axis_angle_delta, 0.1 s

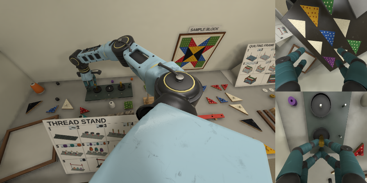R 583 -367 68, 0 0 -100, -54 84 0, 7, tips 19 -10 130, 19 12 130, -19 5 130, -19 -5 130. L 434 316 313, 0 0 -100, 13 99 0, 80, tips 18 48 131, 19 -48 131, -19 -49 131, -19 48 131. Base. Head -64 52. Camera 87 -67 630, 27 -55 -79, -90 -44 0

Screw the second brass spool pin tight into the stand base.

right position: 0.2 -0.3 0.0; rotation: 0.00 0.01 -1.00 13.0; gripper: 0.0; thumb: 0.0 2.4 -1.4; index: 0.0 -3.7 -2.5; middle: 0.0 -3.3 -2.6; ring: 0.0 3.3 -2.6
left position: 0.0 0.0 0.0; gripper: 8.1; thumb: 0.0 0.0 0.0; index: 0.0 0.0 0.0; middle: 0.0 0.0 0.0; ring: 0.0 0.0 0.0
base: 0.0 0.0 0.0
